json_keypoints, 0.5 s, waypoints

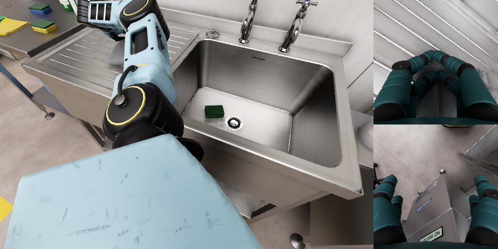R 418 -242 1033, 0 0 -100, 0 100 0, 112, tips 19 -66 131, 19 66 131, -19 66 131, -19 -66 131. L 84 906 933, 45 64 -62, 89 -29 35, 0, tips 19 3 132, 19 -7 133, -19 -5 132, -19 11 133. Camera 77 70 1298, 20 56 -80, 94 -34 0
{"right": {"points": [418.5, -242.1, 1153.0, 418.2, -308.0, 1033.1, 418.1, -176.3, 1033.0], "thumb": [18.6, -65.9, 131.1], "index": [18.6, 65.8, 131.2], "middle": [-18.6, 65.8, 131.2], "ring": [-18.6, -65.7, 131.2]}, "left": {"points": [29.8, 830.0, 1008.3, 92.9, 903.5, 936.8, 75.1, 909.4, 929.9], "thumb": [18.7, 2.7, 131.9], "index": [18.6, -7.1, 132.7], "middle": [-18.6, -5.3, 132.2], "ring": [-18.6, 11.0, 132.7]}}

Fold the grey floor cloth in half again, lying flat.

{"right": {"points": [418.3, -241.5, 1153.3, 418.0, -307.4, 1033.3, 418.0, -175.7, 1033.2], "thumb": [18.6, -65.8, 131.2], "index": [18.6, 65.7, 131.2], "middle": [-18.6, 65.7, 131.2]}, "left": {"points": [10.7, 843.8, 1005.9, 73.6, 917.5, 934.4, 55.8, 923.3, 927.5], "thumb": [18.7, -14.7, 122.3], "index": [18.6, 19.6, 116.9], "middle": [-18.6, 20.3, 116.5], "ring": [-18.6, -16.7, 117.7]}}
